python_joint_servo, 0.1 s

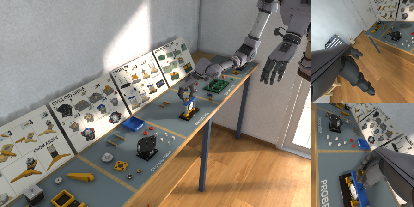R joints 6 9 83 -10 -57 35, 512 -379 138, 0 2 -100, 87 -50 -1, 19, tips 15 29 124, 22 63 126, 5 63 125, -12 43 56, -28 40 51. L joints 26 -15 124 164 111 171, 510 96 453, 0 0 -100, -100 0 0, 96, tips 15 12 123, 26 -105 124, 5 -106 125, -16 -106 122, -40 -102 103. Torso joints 801. Base. Camera 1461 536 911, -52 -67 -52, -78 63 -3
right.servo_j([0.107, 0.150, 1.445, -0.182, -1.000, 0.612])
right.gripper.move(0.019)
right.move_thumb(0.015, 0.029, 0.124)
right.move_index(0.022, 0.063, 0.126)
right.move_middle(0.005, 0.063, 0.125)
right.move_ring(-0.012, 0.043, 0.056)
right.move_little(-0.028, 0.040, 0.051)
left.servo_j([0.447, -0.262, 2.158, 2.860, 1.938, 2.985])
left.gripper.move(0.096)
left.move_thumb(0.015, 0.012, 0.123)
left.move_index(0.026, -0.105, 0.124)
left.move_middle(0.005, -0.106, 0.125)
left.move_ring(-0.016, -0.106, 0.122)
left.move_little(-0.040, -0.102, 0.103)
torso.move(0.801)
base.move(0.000, 0.000, 0.000)

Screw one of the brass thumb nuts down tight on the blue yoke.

right.servo_j([0.104, 0.151, 1.447, -0.179, -0.994, 0.614])
right.gripper.move(0.004)
right.move_thumb(0.016, 0.039, 0.122)
right.move_index(0.021, 0.057, 0.124)
right.move_middle(0.005, 0.060, 0.124)
right.move_little(-0.027, 0.040, 0.051)
